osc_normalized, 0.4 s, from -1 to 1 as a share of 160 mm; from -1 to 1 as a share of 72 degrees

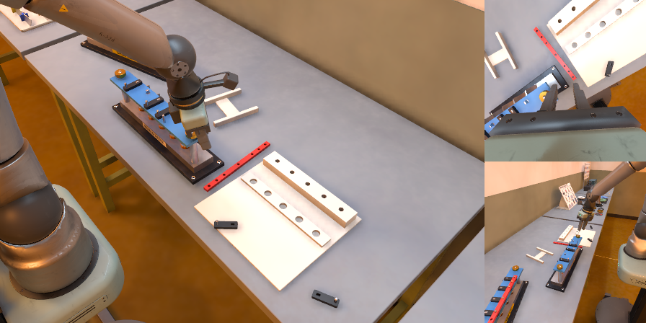R 409 -5 157, 21 0 -98, -49 -86 -11, 30. Camera 24 -569 782, 46 52 -72, 75 -66 -1

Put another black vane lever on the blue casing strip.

[-0.029, -0.567, -0.053, 0.019, 0.040, -0.116, 0.45]
